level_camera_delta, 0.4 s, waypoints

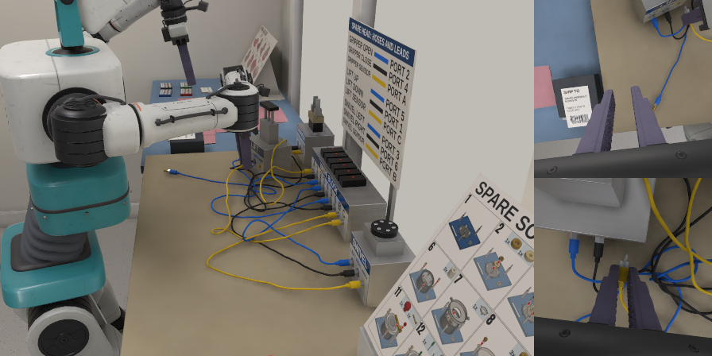R -55 595 1339, 10 98 17, 43 11 -90, 12. L -219 397 1491, 19 98 3, 17 0 -98, 23. Base. Camera 1497, 0 43 90, 100 -1 0

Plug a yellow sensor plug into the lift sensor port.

R500514503501499500488 L500500500500500500500 B500500500
